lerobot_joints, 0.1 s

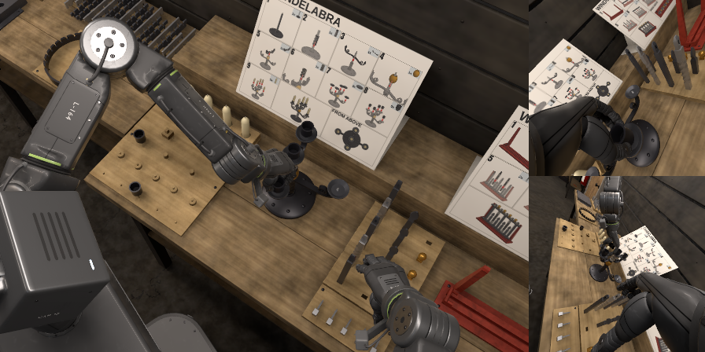R joints -40 118 43 110 130 -51 -35, 471 -225 324, 0 0 -100, 44 90 0, 81, tips 13 -10 103, 18 89 104, 3 89 105, -11 90 102, -24 88 86. L joints 116 30 -127 117 59 -57 96, 513 86 203, -1 1 -100, -100 5 1, 24, tips 14 -20 104, 20 -57 105, 5 -56 105, -9 -34 55, -18 -33 50. Torso joints 785. Base. Camera 188 -290 1190, 28 37 -89, 80 -59 1
{"right_j1.pos": -39.8, "right_j2.pos": 117.8, "right_j3.pos": 43.5, "right_j4.pos": 109.9, "right_j5.pos": 130.1, "right_j6.pos": -50.8, "right_j7.pos": -34.7, "right_grip.pos": 100, "right_thumb_x.pos": 12.5, "right_thumb_y.pos": -10.3, "right_thumb_z.pos": 103.3, "right_index_x.pos": 17.7, "right_index_y.pos": 89.0, "right_index_z.pos": 104.3, "right_middle_x.pos": 3.3, "right_middle_y.pos": 89.5, "right_middle_z.pos": 105.3, "right_ring_x.pos": -10.5, "right_ring_y.pos": 89.9, "right_ring_z.pos": 102.2, "right_little_x.pos": -23.7, "right_little_y.pos": 87.9, "right_little_z.pos": 85.8, "left_j1.pos": 115.6, "left_j2.pos": 30.3, "left_j3.pos": -126.7, "left_j4.pos": 116.7, "left_j5.pos": 58.6, "left_j6.pos": -57.3, "left_j7.pos": 96.0, "left_grip.pos": 29, "left_thumb_x.pos": 13.7, "left_thumb_y.pos": -20.2, "left_thumb_z.pos": 104.1, "left_index_x.pos": 20.1, "left_index_y.pos": -56.5, "left_index_z.pos": 105.3, "left_middle_x.pos": 5.2, "left_middle_y.pos": -56.4, "left_middle_z.pos": 104.8, "left_ring_x.pos": -8.7, "left_ring_y.pos": -33.8, "left_ring_z.pos": 54.7, "left_little_x.pos": -18.1, "left_little_y.pos": -32.9, "left_little_z.pos": 49.5, "t1.pos": 784.7, "forward.pos": 0.0, "left.pos": 0.0, "turn_left.pos": 0.0}

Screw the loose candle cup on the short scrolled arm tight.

{"right_j1.pos": -39.9, "right_j2.pos": 117.7, "right_j3.pos": 43.4, "right_j4.pos": 110.0, "right_j5.pos": 130.0, "right_j6.pos": -50.7, "right_j7.pos": -34.8, "right_grip.pos": 100, "right_thumb_x.pos": 12.5, "right_thumb_y.pos": -10.3, "right_thumb_z.pos": 103.3, "right_index_x.pos": 17.8, "right_index_y.pos": 89.0, "right_index_z.pos": 104.3, "right_middle_x.pos": 3.3, "right_middle_y.pos": 89.5, "right_middle_z.pos": 105.3, "right_ring_x.pos": -10.6, "right_ring_y.pos": 89.9, "right_ring_z.pos": 102.2, "right_little_x.pos": -23.7, "right_little_y.pos": 87.8, "right_little_z.pos": 85.8, "left_j1.pos": 114.9, "left_j2.pos": 38.2, "left_j3.pos": -127.5, "left_j4.pos": 114.2, "left_j5.pos": 67.4, "left_j6.pos": -36.0, "left_j7.pos": 54.3, "left_grip.pos": 8, "left_thumb_x.pos": 15.7, "left_thumb_y.pos": -49.2, "left_thumb_z.pos": 93.1, "left_index_x.pos": 18.1, "left_index_y.pos": -41.5, "left_index_z.pos": 100.3, "left_middle_x.pos": 4.3, "left_middle_y.pos": -42.4, "left_middle_z.pos": 98.8, "left_ring_x.pos": -8.7, "left_ring_y.pos": -33.8, "left_ring_z.pos": 53.1, "left_little_x.pos": -17.2, "left_little_y.pos": -32.9, "left_little_z.pos": 48.0, "t1.pos": 785.9, "forward.pos": 0.0, "left.pos": 0.0, "turn_left.pos": 0.0}
